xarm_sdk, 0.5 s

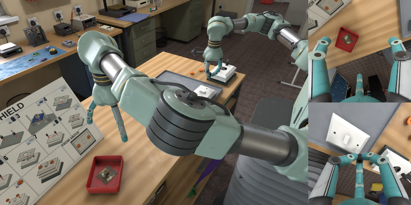R 479 -266 108, 0 0 -100, -13 -99 0, 11, tips 0 -14 146, 12 7 146, -11 6 146. L 578 328 221, 0 0 -100, 0 -100 0, 142, tips 0 82 147, 71 -41 147, -71 -41 147. Base. Camera 208 636 655, 45 -64 -62, -84 -54 -5
right.set_servo_cartesian([479.0, -266.1, 107.8, -179.7, -0.2, -7.5])
right.set_gripper_position(65)
right.move_thumb(0.0, -13.8, 145.9)
right.move_index(11.9, 7.1, 145.8)
right.move_middle(-11.2, 6.0, 145.9)
left.set_servo_cartesian([578.2, 327.7, 221.1, -180.0, 0.1, 0.0])
left.set_gripper_position(850)
left.move_thumb(0.0, 82.0, 146.6)
left.move_index(71.1, -41.0, 146.5)
left.move_middle(-71.1, -41.0, 146.5)
base.move(0.0, 0.0, 0.0)

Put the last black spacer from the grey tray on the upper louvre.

right.set_servo_cartesian([462.7, -377.2, 134.3, -180.2, -0.1, -7.0])
right.set_gripper_position(0)
right.move_thumb(0.0, -8.8, 143.5)
right.move_index(4.8, 2.8, 141.8)
right.move_middle(-3.6, 2.2, 142.1)
left.set_servo_cartesian([578.4, 327.8, 220.8, -180.0, 0.1, 0.0])
base.move(-0.1, -0.2, 0.0)
